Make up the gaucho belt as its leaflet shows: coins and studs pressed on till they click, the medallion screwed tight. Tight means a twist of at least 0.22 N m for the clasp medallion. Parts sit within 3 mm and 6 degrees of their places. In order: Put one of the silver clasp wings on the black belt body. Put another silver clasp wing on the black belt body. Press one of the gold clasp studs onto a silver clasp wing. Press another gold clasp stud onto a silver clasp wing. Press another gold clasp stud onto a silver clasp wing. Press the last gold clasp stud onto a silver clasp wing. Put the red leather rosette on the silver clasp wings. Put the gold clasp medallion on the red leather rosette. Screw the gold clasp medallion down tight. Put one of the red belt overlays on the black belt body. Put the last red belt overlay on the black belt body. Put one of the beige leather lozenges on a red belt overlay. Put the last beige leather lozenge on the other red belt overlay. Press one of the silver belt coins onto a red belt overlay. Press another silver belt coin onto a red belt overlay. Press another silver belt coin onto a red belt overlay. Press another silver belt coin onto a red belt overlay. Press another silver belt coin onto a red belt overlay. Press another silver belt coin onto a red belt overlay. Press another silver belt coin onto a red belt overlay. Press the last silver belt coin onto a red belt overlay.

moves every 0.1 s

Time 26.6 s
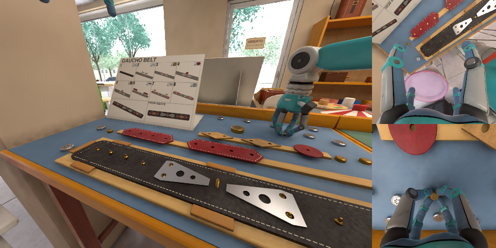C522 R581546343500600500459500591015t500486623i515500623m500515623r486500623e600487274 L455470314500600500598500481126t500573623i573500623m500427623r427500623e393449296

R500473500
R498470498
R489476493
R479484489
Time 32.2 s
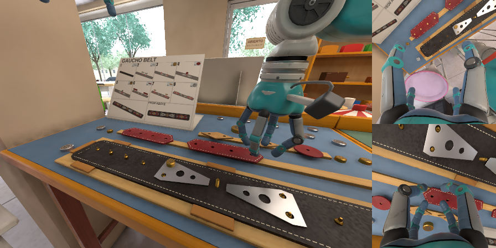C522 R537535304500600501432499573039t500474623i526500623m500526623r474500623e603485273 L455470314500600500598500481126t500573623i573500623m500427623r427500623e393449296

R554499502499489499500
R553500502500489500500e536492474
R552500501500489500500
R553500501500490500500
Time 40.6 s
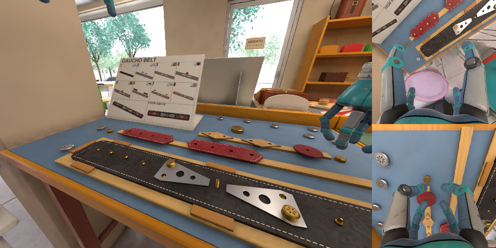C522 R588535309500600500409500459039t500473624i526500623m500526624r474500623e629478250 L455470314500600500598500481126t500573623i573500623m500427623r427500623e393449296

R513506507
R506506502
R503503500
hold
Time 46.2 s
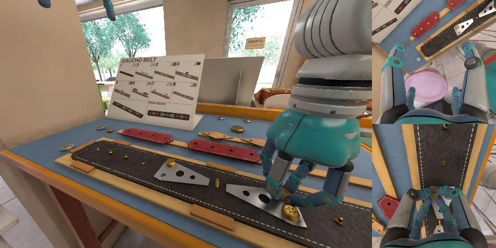C522 R536542283500600500409500459013t500487624i514500623m500514624r487500623e608488269 L454473315500600500599500484126t500571623i571500623m500429623r429500623e392449295

R499478499t500499500i501500500m500501500r499500500 L487532516500492500500t500488500i488500500m500512500r512500500e483501490
R500474499t500494500i505500500m500505500r495500500 L484540521500490500500t500490500i489500500m500511500r511500500e482499488
R500474499t500490500i509500500m500510500r491500500 L482543523501488500500t500493500i489500500m500511500r511500500e484505491
R500476499i507500500 L482543522501487500500t500495500i489500500m500511500r511500500
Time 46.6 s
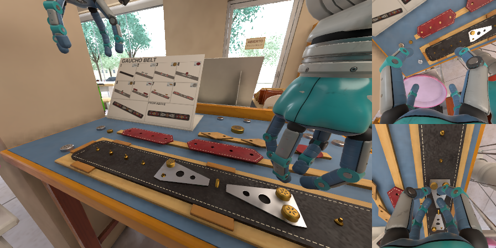C522 R537532283500600500409500459023t500481624i519500623m500518623r482500623e608483270 L447490325500600500600500500100t500557624i556500624m500444624r444500624e385450291

R500485499m500506500 L483544521500488500500t500495500i489500500m500511500r511500500
Rm500502500 L484544522500488499500t500495500i489500500m500511500r511500500
R500498500 L485543522501488500500t500493500i489500500m500511500r511500500
L485542522501488500500t500492500i489500500m500511500r511500500
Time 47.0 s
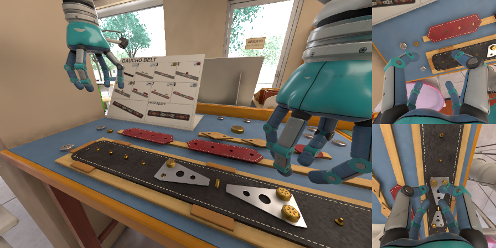C522 R537529283500600500409500459030t500478624i522500623m500522623r479500623e608481270 L440510334500600500598500518081t500551624i543500624m500457624r457500624e382459291

L485542522500488500500t500491500i488500500m500512500r512500500
L484543524500487500500t500491500i488500500m500512500r512500500
L483542525501488500500t500491500i488500500m500512500r512500500
L483541523501489500500t500488500i494500500m500506500r506500500
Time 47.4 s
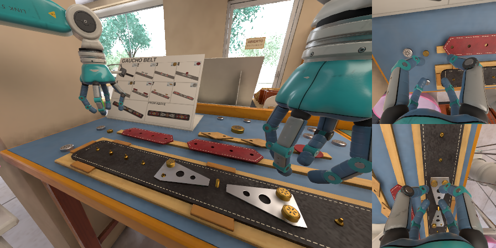C522 R537529283500600500409500459030t500478624i522500623m500522623r478500623e608481270 L434527344500600500594500534060t500541624i532500624m500468624r468500624e382468293

L487533516501492500500t500488500i494500500m500506500r506500500
L493523507501496500500t500493499i498500499m500502499r502500499
L497511502t500493498i486500496m500514496r514500496
L499503500t500496500i499500500m500501500r501500500
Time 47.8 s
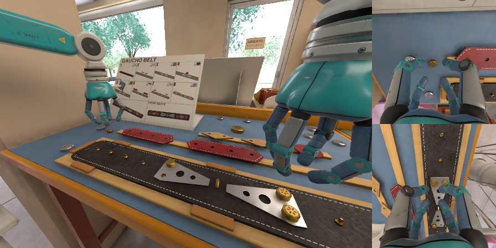C522 R536529283500600500409500459030t500478624i522500623m500522623r478500623e608481270 L430538348500600500591500541043t500530623i526500623m500474623r474500623e383474294

L500498499500500500500t500494499i492500498m500508498r508500498
L500498499t500488496i487500494m500513494r513500494
Lt500499500i504500501m500496501r496500501
hold
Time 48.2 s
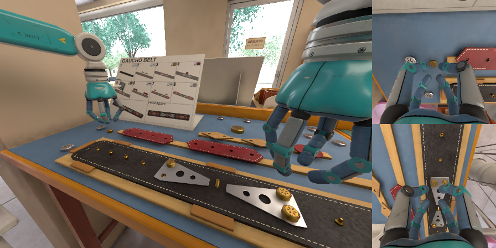C522 R537530283500600500409500459030t500478624i522500623m500522623r478500623e608481270 L430539348500600500591500541026t500522621i518500620m500482620r482500620e383474294

hold
hold
L500497499
L500496498
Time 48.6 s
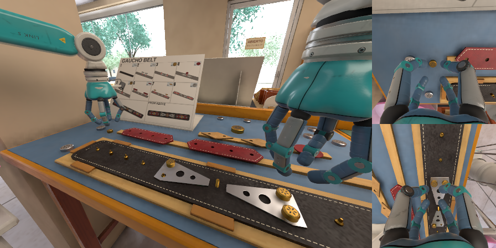C522 R537530283500600500409500459030t500478624i522500623m500522623r478500623e608481270 L430538348500600500591500541038t500526623i526500623m500474623r474500623e383474294

L500496498
hold
hold
L498508498t500498500i497500500m500503500r503500500
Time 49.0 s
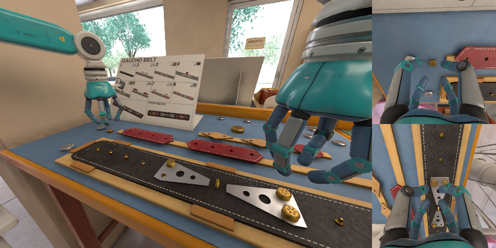C522 R536530283500600500409500459030t500478624i522500623m500522623r478500623e608481270 L430538348500600500591500541039t500526623i526500623m500474623r474500623e383473294

L496518497t500496500i495500500m500505500r505500500
L496521496i495500500m500505500r505500500
L498517497t500496501i495500500m500505500r505500500
L500509499t500496501i495500500m500505500r505500500
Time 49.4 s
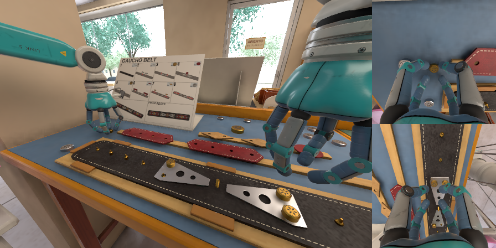C522 R536529283500600500409500459030t500478624i522500623m500522623r478500623e608481270 L429547347500600500591500541029t500521623i521500623m500479623r479500623e382477293

L500504500t500496500i495500500m500505500r505500500
Lt500494500i495500500m500505500r505500500
Lt500494500i495500500m500505500r505500500
Lt500495500i495500500m500505500r505500500
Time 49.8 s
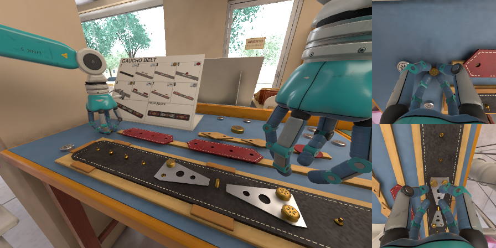C522 R537530283500600500409500459030t500478624i522500623m500522623r478500623e608481270 L429547347500600500591500541019t500516623i517500623m500484623r484500623e383478294

Lt500494500i494500500m500505500r505500500
Lt500499500i499500500m500501500r506500500
Lt500497498i496500498m500505498r504500498
L499499500
L499492500i495500497
L500482500i496500498m500504498
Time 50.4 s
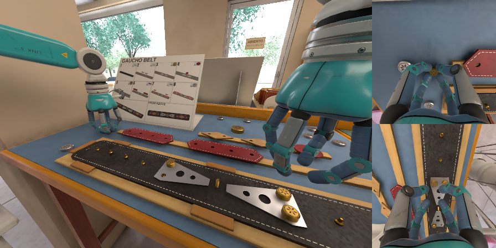C522 R537530283500600500409500459030t500478624i522500623m500522623r478500623e608481270 L429546347500600500591500541015t500514623i515500623m500485624r486500623e383477293

L501473499
L503469496
L510475490
L518485483
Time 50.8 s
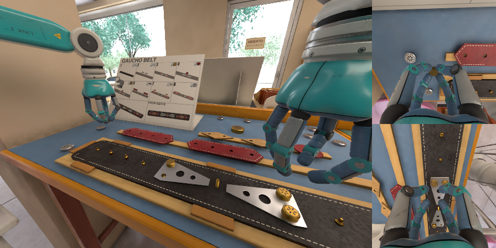C522 R536529283500600500409500459030t500478624i522500623m500522623r478500623e608481270 L430536347500600500591500541015t500514623i515500623m500485623r486500623e382472293

L529493473
L536498464
L540499460
L541497462
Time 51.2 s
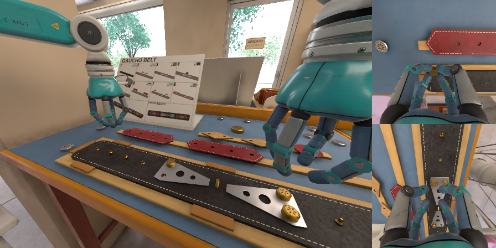C522 R537529283500600500409500459030t500478624i522500623m500522623r478500623e608481270 L445535332500600500591500541015t500514623i515500623m500485623r486500623e384472294

L542496461
L542497459
L542498460
L541498462
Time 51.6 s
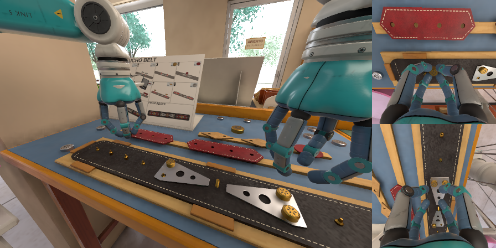C522 R537529283500600500409500459030t500478624i522500623m500522623r478500623e608481270 L464534316500600500591500541015t500514623i515500623m500485623r486500623e393474300

L541499461e535502515
L541501460
L538500465
L533500471
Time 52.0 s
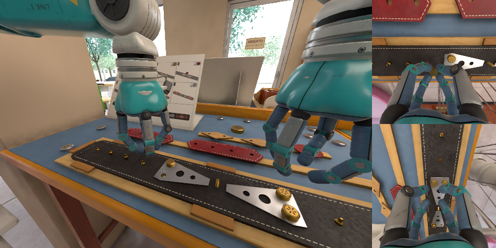C522 R536529283500600500409500459030t500478624i522500623m500522623r478500623e608481270 L481535300500600500591500541015t500514623i515500623m500485623r486500623e409475306

L522505479
L512510487
L504511493
L501508497
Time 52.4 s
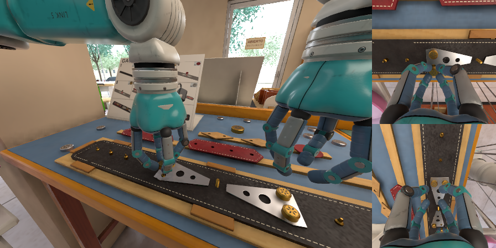C522 R536529283500600500409500459030t500478624i522500623m500522623r478500623e608481270 L488539294500600500591500541015t500514623i515500623m500485623r486500623e417479308

L500503499
L499500499
L499499499
hold
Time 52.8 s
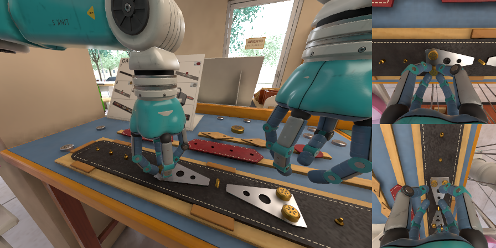C522 R536529283500600500409500459030t500478624i522500623m500522623r478500623e608481270 L487540294500600500591500541015t500514623i515500623m500485623r486500623e417480308

hold
L499499500
hold
L499501499
L500503499
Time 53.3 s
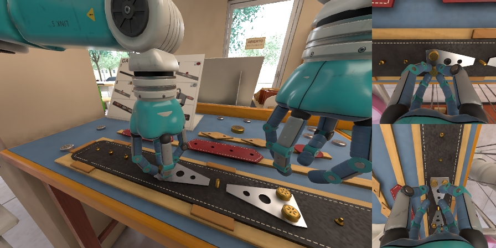C522 R537529283500600500409500459030t500478624i522500623m500522623r478500623e608481270 L487541294500600500591500541015t500514623i515500623m500485623r486500623e417480308

L500504499
L500504499
L500502499
hold
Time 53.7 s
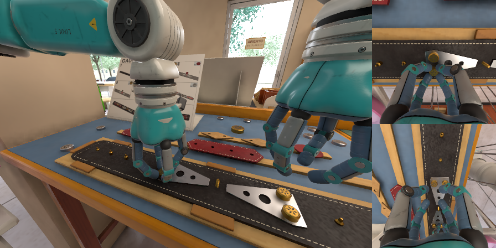C522 R537529283500600500409500459030t500478624i522500623m500522623r478500623e608481270 L487543294500600500591500541015t500514623i515500623m500485623r486500623e417481308

hold
Lt500499500i498500499m500502499r502500499
L500499499t500501500i499500500m500501500r501500500
Lt500502500i502500500m500498500r498500500
Lt500503500i503500500m500497500r497500500
Lt500504500i504500500m500496500r496500500
Lt500503500
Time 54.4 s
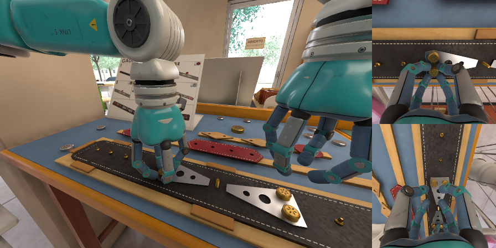C522 R536529283500600500409500459030t500478624i522500623m500522623r478500623e608481270 L487543294500600500591500541020t500517623i517500623m500483623r484500623e417481307

L500498499
Lm500498500
L500496499r499500500
L500493499
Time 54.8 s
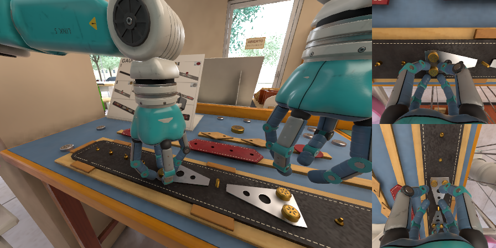C522 R536529283500600500409500459030t500478624i522500623m500522623r478500623e608481270 L487543294500600500591500541025t500519623i519500623m500481623r482500623e417481307

L500491499
L499489499m500501500
L499490499
hold
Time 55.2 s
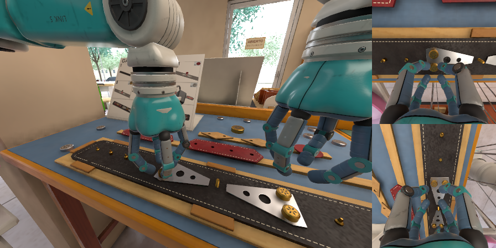C522 R536529283500600500409500459030t500478624i522500623m500522623r478500623e608481270 L487539294500600500591500541025t500519623i519500623m500481623r481500623e417479308

hold
L500498500
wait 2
Lt500496500i495500500m500505500r505500500
L500498499t500495500i494500500r506500500
Lt500495500m500505500
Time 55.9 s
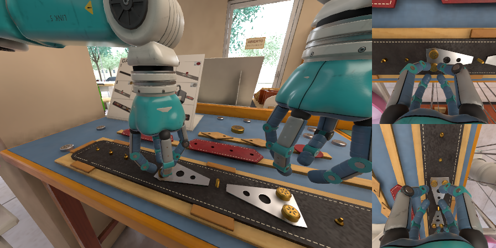C522 R537529283500600500409500459030t500478624i522500623m500522623r478500623e608481270 L487539294500600500591500541019t500516623i516500624m500484624r484500624e417479308

L500499499t500495500i494500500m500506500r506500500
L499500499t500495500i494500500m500506500r506500500
L499502499i496500499m500504499r504500499
L500502499t500494497i490500495m500509495r510500495
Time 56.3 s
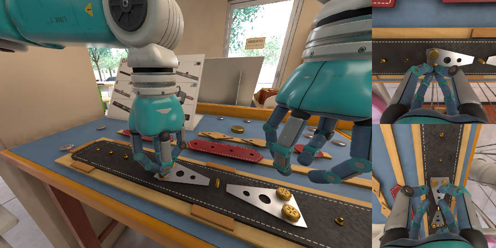C522 R536529283500600500409500459030t500478624i522500623m500522623r478500623e608481270 L487540294500600500591500541007t500510623i510500624m500490624r490500624e416479308

L501501499t500498500i498500500m500502500r502500500
L500501499t500496498i493500497m500507497r507500497
Lt500492495i488500493m500512493r512500493
Lt500499500i501500500m500500501r499500500
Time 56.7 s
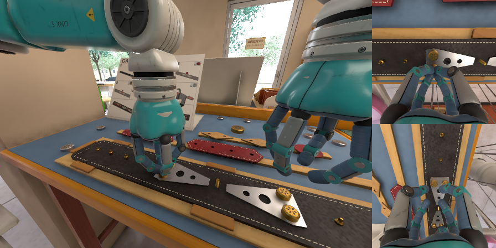C522 R537529283500600500409500459030t500478624i522500623m500522623r478500623e608481270 L487541294500600500591500541002t500508622i507500622m500493622r493500622e417480308

L500499499i501500501m500499501r499500501
Lt500501501
hold
R501499500t500497499i504500500m500504499r496500500 L499498499t500504500i505500500m500495500r496500500
R509499506t500488499i512500500m500512499r487500500 L500492499t500512500i515500500m500487500r488500500
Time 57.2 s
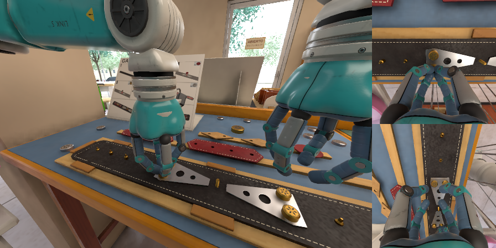C522 R537530283500600500409500459031t500477623i522500623m500522623r478500623e608481270 L487540294500600500591500541005t500510623i509500623m500491623r491500623e417480308

R519499514t500480500i520500500m500520500r479500500 L500485500t500512500m500487500r487500500
R532501524t500477500i523500500m500523500r477500500 L499480500i510500500
R541504532t500484500r483500500 L497479501
R543503535 L491484507
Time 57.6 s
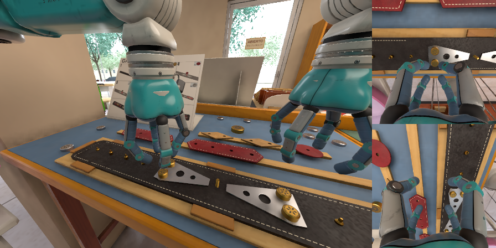C522 R551531296500600500409500459078t500453623i545500623m500545623r455500623e615480265 L486533294500600500591500541029t500521623i521500623m500479623r479500623e416476308

R542502534m500505500 L486490515
R541502534 L477494523
R542503534 L470494528
R539502531 L466493532
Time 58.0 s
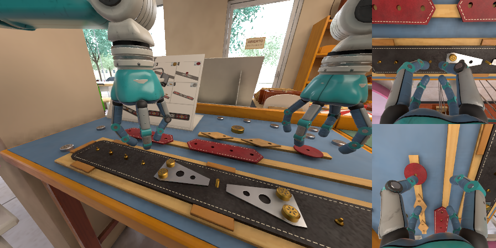C522 R569533311500600500409500459082t500452623i548500623m500548623r452500623e621480260 L476531305500600500591500541030t500522623i522500623m500478623r478500624e405473305

R532502525e503496497 L466492533
R521505516 L472493527
R511508509 L480494519
R505507503 L489496510
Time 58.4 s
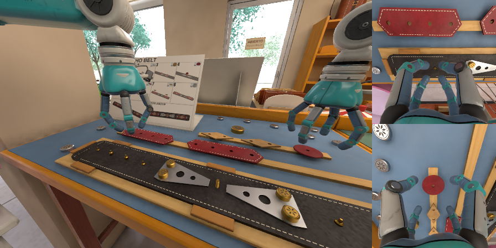C522 R577537317500600500409500459082t500452623i548500623m500548623r452500623e621480259 L465529316500600500591500541030t500522623i522500623m500478623r478500624e395472301

R501503501
hold
R500498499
hold
R500498499
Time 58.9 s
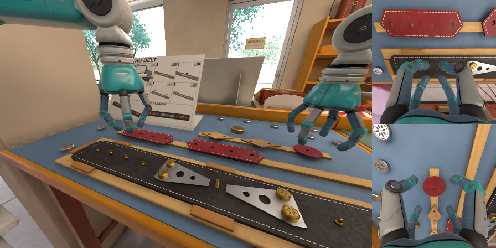C522 R578537317500600500409500459082t500452623i548500623m500548623r452500623e621481259 L465529316500600500591500541030t500522623i522500623m500478623r478500624e394471300

R500500499t500504500i496500500m500496500r504500500
R499508498t500505500i495500500m500495500r505500500
R499517497t500505500i495500500m500495500r505500500
R499519497t500505500i495500500m500495500r505500500
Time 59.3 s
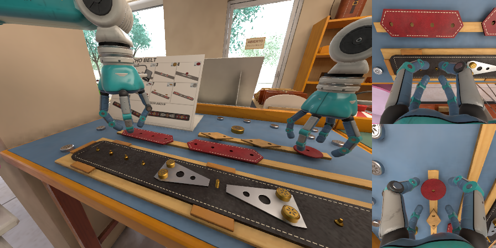C522 R577543317500600500409500459073t500457623i543500623m500544623r457500623e621483259 L465529316500600500591500541030t500522623i522500623m500478623r478500624e394471300

R500514499t500505500i495500500m500495500r505500500
R500508500t500505500i495500500m500495500r505500500
R500503500t500505500i495500500m500495500r505500500
Rt500505500i495500500m500495500r505500500
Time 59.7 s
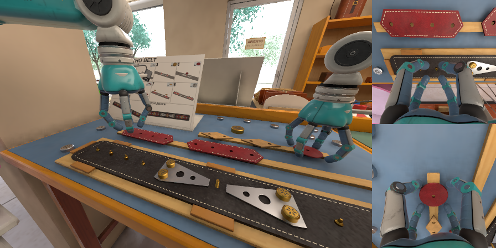C522 R578546317500600500409500459062t500463623i538500623m500539623r462500623e621486259 L465529316500600500591500541030t500522623i522500623m500478623r478500624e394471300

R499499499t500505500i495500500m500495500r505500500
Rt500505500i495500500m500495500r505500500
Rt500505500i495500500m500495500r505500500
Rt500500499i495500500m500499500r501500500
Rt500503499i495500499m500495499r505500499
Rt500504498i494500498m500493498r507500498
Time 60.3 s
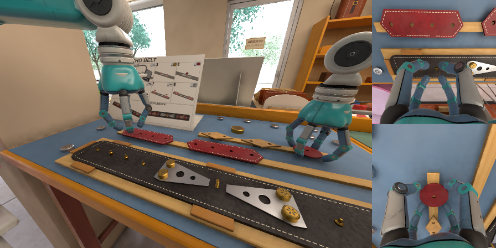C522 R577546317500600500409500459055t500466623i534500623m500535623r465500623e621486259 L465529316500600500591500541030t500522623i522500623m500478623r478500624e394471300

Rt500505499
R500497499
R500490499i495500499r506500499
R500483500
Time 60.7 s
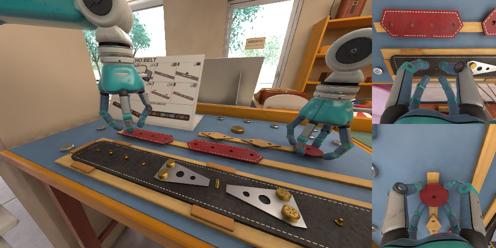C522 R577545317500600500409500459054t500467623i534500623m500534623r466500623e621485259 L465529316500600500591500541030t500522623i522500623m500478623r478500624e394471300

R499476500
R497474498
R490478495500500499500
R481484491
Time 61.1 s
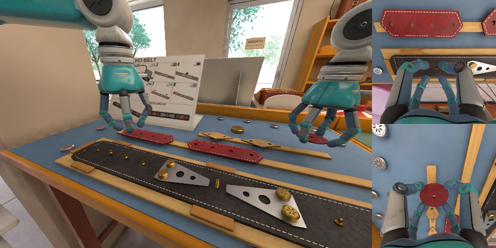C522 R574536316501600500409501459054t500467623i534500623m500534623r466500623e621481260 L465529316500600500591500541030t500522623i522500623m500478623r478500624e394471300

R469491486
R460496483
R455498480
R453498479e481501516
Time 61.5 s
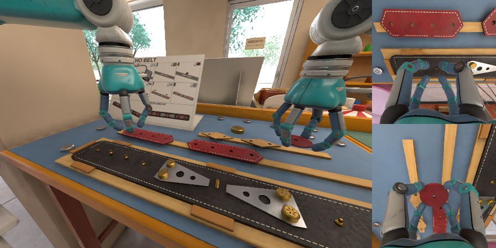C522 R557534308501600500409501459054t500467623i534500623m500534623r466500623e616482264 L465529316500600500591500541030t500522623i522500623m500478623r478500624e394471300

R452498478
R451499478
R450499479
R448499479
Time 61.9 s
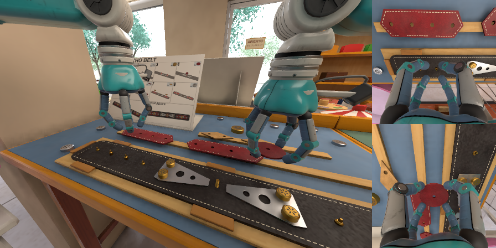C522 R536534300501600500409501459054t500467623i534500623m500534623r466500623e605483272 L465529316500600500591500541030t500522623i522500623m500478623r478500624e394471300

R448499478
R450499477
R458498480
R466499483
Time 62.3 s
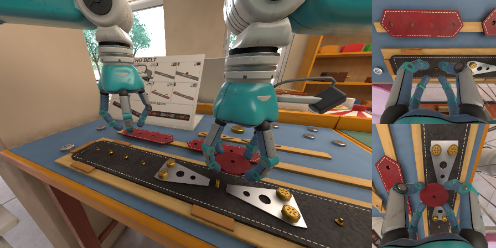C522 R517535291501600500409501459054t500467623i534500623m500534623r466500623e589484279 L465529316500600500591500541030t500522623i522500623m500478623r478500624e394471300

R478504489500500501500
R488510493
R496510496
R499506498
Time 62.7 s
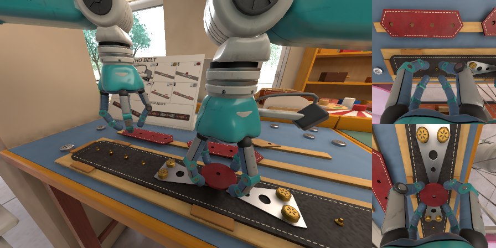C522 R512539288500600500409500459054t500467623i534500623m500534623r466500623e583487280 L465529316500600500591500541030t500522623i522500623m500478623r478500624e394471300

R501503500
R501502500
hold
R500499500
hold
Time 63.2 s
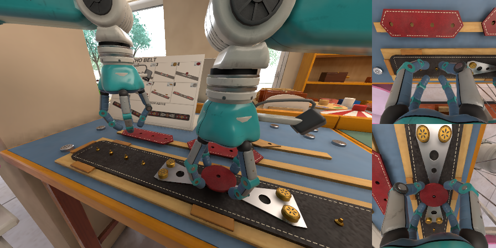C522 R512540288500600500409500459054t500467623i534500623m500534623r466500623e584488280 L465529316500600500591500541030t500522623i522500623m500478623r478500624e394471300

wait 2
R499499499
R499500499
R499500500
R499500500
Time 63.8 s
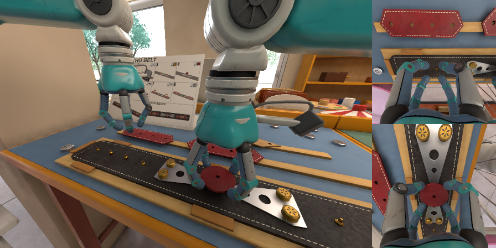C522 R512540289500600500409500459054t500467623i534500623m500534623r466500623e583488280 L465529316500600500591500541030t500522623i522500623m500478623r478500624e394471300

hold
R500499499
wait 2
R501498499
hold
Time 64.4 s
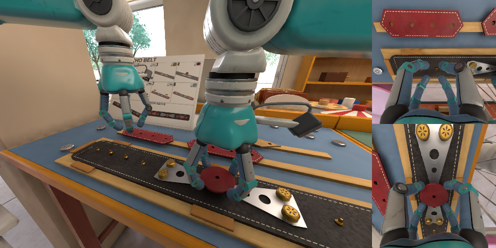C522 R512541289500600500409500459054t500467623i534500623m500534623r466500623e584488279 L465529316500600500591500541030t500522623i522500623m500478623r478500624e394471300

R501498499
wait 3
R500498499
hold
R501499499
R501500499
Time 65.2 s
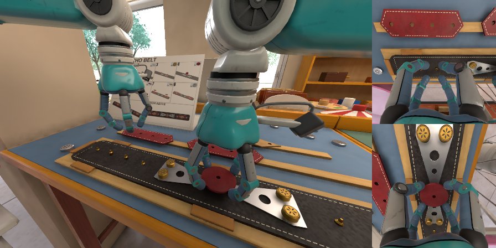C522 R512541289500600500409500459054t500467623i534500623m500534623r466500623e584489279 L465529316500600500591500541030t500522623i522500623m500478623r478500624e394471300

R500502499
R500504499
R500505499
R500503499
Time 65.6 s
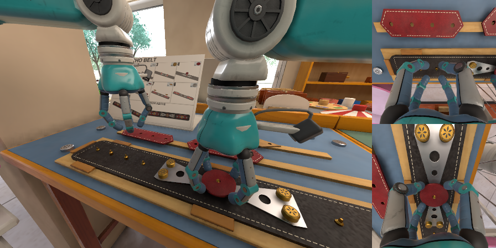C522 R512543288500600500409500459054t500467623i533500623m500534623r466500623e584490279 L465529316500600500591500541030t500522623i522500623m500478623r478500624e394471300

R500501499
hold
Rt500502500i495500499m499494499
Rm499494499
Rt500501500i496500499m499495499r504500499
Ri499500500m500498500r501500500
R500497500t500499500i501500500m500501500r499500500
